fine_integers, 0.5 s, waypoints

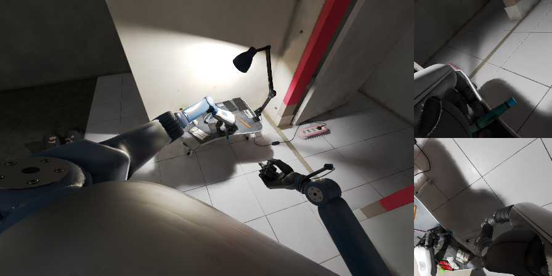R 636 14 460, 47 88 3, 1 3 -100, 0, tips 46 111 135, 41 156 173, 7 57 91, -14 54 83, -31 53 78. L 883 286 243, 5 -9 -100, -41 91 -10, 13, tips 24 -42 155, 25 -91 156, 9 -61 105, -14 -57 94, -30 -56 85. Camera 124 37 1115, 57 31 -76, 47 -88 0
63589,1373,45991,-15037,3787,-3868,0,4639,11081,13452,4093,15606,17281,748,5730,9052,-1399,5365,8328,-3116,5283,7753,88256,28559,24262,-6564,30384,-1468,1311,2442,-4182,15467,2473,-9099,15640,861,-6147,10530,-1371,-5707,9400,-3028,-5557,8479

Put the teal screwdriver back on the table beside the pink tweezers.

63600,1377,46023,-15028,3722,-3839,0,4629,11166,13470,4092,15647,17233,748,5733,9043,-1407,5372,8321,-3088,5288,7743,88227,28564,24170,-6602,30423,-1486,219,2442,-4881,15467,2586,-8262,15672,847,-6167,10500,-1373,-5705,9409,-2951,-5563,8440
